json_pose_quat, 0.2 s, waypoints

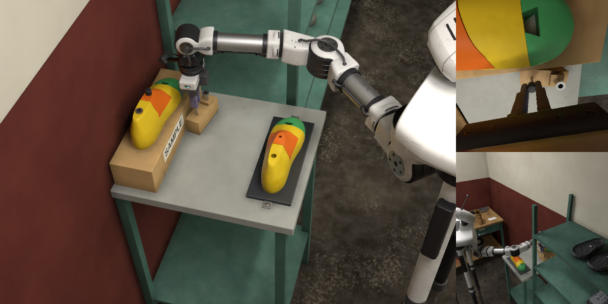R 891 8 105, 0 0 -100, 42 -91 0, 15. Base. Camera -35 1023 1402, 42 -52 -74, -81 -58 -5
{"arm": {"position": [0.891, 0.008, 0.105], "rotation": [0.000, 0.977, 0.214, 0.001], "gripper": 0.015}, "base": [0.000, 0.000, 0.000]}

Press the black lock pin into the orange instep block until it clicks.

{"arm": {"position": [0.890, 0.008, 0.148], "gripper": 0.006}}
